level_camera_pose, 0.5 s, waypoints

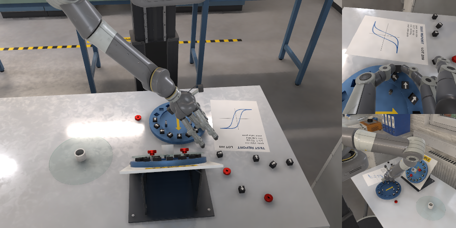R 136 812 817, 67 74 0, 4 -4 -100, 12, tips 0 -21 176, 30 98 175, 0 14 178, -30 100 174. Base. Camera 1600, 0 69 73, 100 -1 0
R534703454567574500504496400012t500500500i500500500m500500500r500500500 B500500500

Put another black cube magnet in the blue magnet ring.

R534697454567574500504496400000t500507497i500497501m500492497r500495502
